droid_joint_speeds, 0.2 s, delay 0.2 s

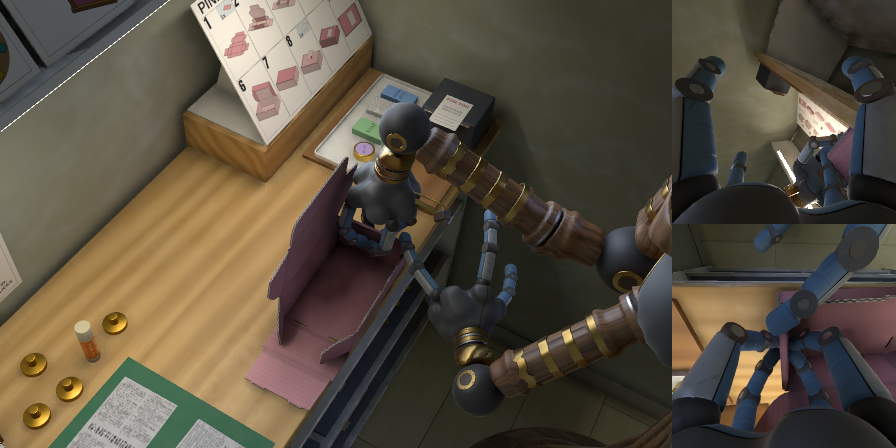R joints -63 8 53 108 -5 -106 -39, 573 -103 840, 11 6 -99, 67 73 12, 16, tips 0 -19 174, 16 4 172, 4 16 173, -16 -3 173. L joints 78 -54 -29 97 52 -94 -151, 417 -160 835, 53 -85 -7, 27 24 -93, 195, tips 0 110 179, 110 0 179, 0 -110 179, -110 0 179. Torso joints 459. Base. Camera 171 737 1983, 32 -56 -77, -85 -53 4

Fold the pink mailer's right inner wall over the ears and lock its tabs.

[0.01, 0.01, 0.00, 0.00, -0.01, -0.01, -0.01, 1.00, 0.000, 0.000, 0.000, 0.000, 0.000, 0.000, 0.000, 0.000, 0.000, 0.000, 0.000, 0.000, 0.00, 0.00, 0.00, 0.00, 0.00, 0.00, 0.00, 0.00, 0.000, 0.000, 0.000, 0.000, 0.000, 0.000, 0.000, 0.000, 0.000, 0.000, 0.000, 0.000, 0.000, 0.000, 0.000, 0.00]
